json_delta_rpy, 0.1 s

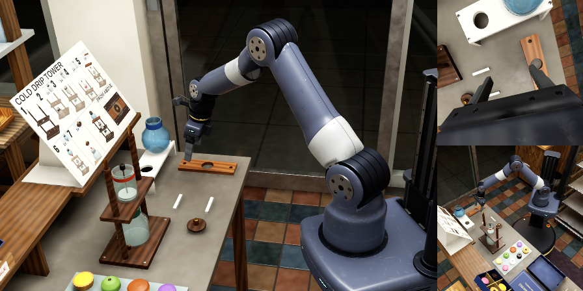R 333 -523 128, 21 -15 -97, -55 -84 2, 82. Base. Camera 583 888 1031, -19 -82 -53, -96 27 -7

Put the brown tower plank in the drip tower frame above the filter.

{"arm": {"position": {"x": -12.6, "y": -13.2, "z": -12.5}, "rotation": {"roll": 2.2, "pitch": 2.8, "yaw": 0.7}}}
